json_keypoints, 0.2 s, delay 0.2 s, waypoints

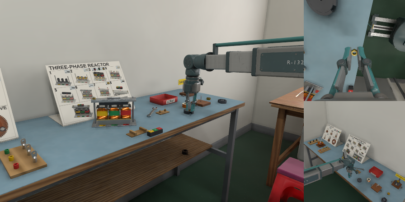R 687 -101 63, 0 0 -100, -99 -17 0, 12. Base. Camera 43 772 384, 70 -66 -26, -68 -73 1
{"arm": {"points": [687.1, -101.4, 183.4, 703.2, -98.6, 63.5, 671.6, -104.1, 63.4]}, "base": [0.0, 0.0, 0.000]}

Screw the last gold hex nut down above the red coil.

{"arm": {"points": [711.7, -61.7, 246.3, 721.4, -57.5, 126.4, 702.9, -65.7, 126.3]}, "base": [-0.6, 0.0, 0.000]}
